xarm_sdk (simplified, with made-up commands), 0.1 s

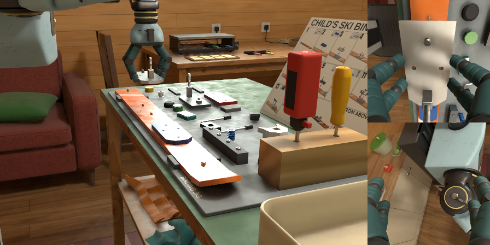R 64 -297 1342, -46 67 -58, 88 24 -41, 112, tips 19 -66 131, 19 66 131, -19 66 131, -19 -66 131. L 354 59 943, 0 0 -100, 100 0 0, 53, tips 19 33 130, 19 -36 131, -19 -36 131, -19 33 131. Base. Camera 89 -955 1140, 32 90 -30, 94 -34 0
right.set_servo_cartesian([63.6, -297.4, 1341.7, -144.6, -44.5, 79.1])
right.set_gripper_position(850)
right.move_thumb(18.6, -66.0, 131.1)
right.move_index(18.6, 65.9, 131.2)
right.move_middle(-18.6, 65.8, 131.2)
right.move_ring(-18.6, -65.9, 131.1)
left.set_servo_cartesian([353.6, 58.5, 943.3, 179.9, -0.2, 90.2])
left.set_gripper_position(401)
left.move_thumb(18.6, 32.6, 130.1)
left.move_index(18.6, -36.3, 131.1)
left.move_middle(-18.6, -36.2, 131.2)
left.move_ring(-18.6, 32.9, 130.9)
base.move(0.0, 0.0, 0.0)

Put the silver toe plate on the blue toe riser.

right.set_servo_cartesian([147.4, -253.9, 1332.1, -139.8, -36.8, 59.8])
right.move_thumb(18.6, -65.8, 131.2)
right.move_index(18.6, 65.7, 131.2)
right.move_middle(-18.6, 65.7, 131.2)
right.move_ring(-18.6, -65.7, 131.2)
left.set_servo_cartesian([353.1, 58.7, 943.8, 180.0, -0.1, 90.2])
left.set_gripper_position(290)
left.move_thumb(18.6, -0.6, 117.8)
left.move_index(18.6, 14.6, 107.1)
left.move_middle(-18.6, 14.6, 107.2)
left.move_ring(-18.6, -15.5, 107.0)
base.move(0.0, 0.1, 0.0)
